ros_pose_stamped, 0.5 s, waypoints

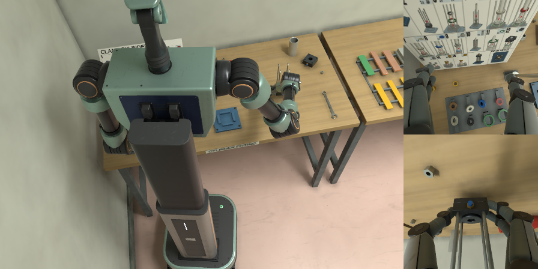R 511 -437 907, 49 3 -87, -9 100 -1, 53, tips 0 -35 145, 12 35 146, -12 35 146. L 438 237 1093, 48 0 -88, 0 -100 0, 126, tips 0 75 145, 12 -74 147, -12 -74 147. Base. Camera -661 -239 2317, 54 11 -84, 7 -99 -9
right_pose: {position: {x: 0.5113, y: -0.4366, z: 0.9072}, orientation: {x: -0.047, y: 0.966, z: 0.005, w: 0.253}}
right_gripper: {position: 0.0535}
right_thumb: {thumb_x: 0.0000, thumb_y: -0.0352, thumb_z: 0.1450}
right_index: {index_x: 0.0115, index_y: 0.0354, index_z: 0.1462}
right_middle: {middle_x: -0.0115, middle_y: 0.0352, middle_z: 0.1462}
left_pose: {position: {x: 0.4379, y: 0.2366, z: 1.0931}, orientation: {x: -0.969, y: 0.000, z: -0.246, w: 0.001}}
left_gripper: {position: 0.1261}
left_thumb: {thumb_x: 0.0000, thumb_y: 0.0752, thumb_z: 0.1454}
left_index: {index_x: 0.0115, index_y: -0.0741, index_z: 0.1465}
left_middle: {middle_x: -0.0115, middle_y: -0.0741, middle_z: 0.1465}
base: {forward: 0.0000, left: 0.0000, turn_left: 0.000}

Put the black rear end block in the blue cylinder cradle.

right_pose: {position: {x: 0.4109, y: -0.2772, z: 0.9144}, orientation: {x: -0.085, y: 0.960, z: 0.015, w: 0.268}}
right_gripper: {position: 0.0385}
right_thumb: {thumb_x: 0.0000, thumb_y: -0.0016, thumb_z: 0.1332}
right_index: {index_x: 0.0115, index_y: 0.0094, index_z: 0.1393}
right_middle: {middle_x: -0.0115, middle_y: 0.0092, middle_z: 0.1392}
left_pose: {position: {x: 0.4374, y: 0.2372, z: 1.0931}, orientation: {x: -0.969, y: 0.000, z: -0.247, w: 0.000}}
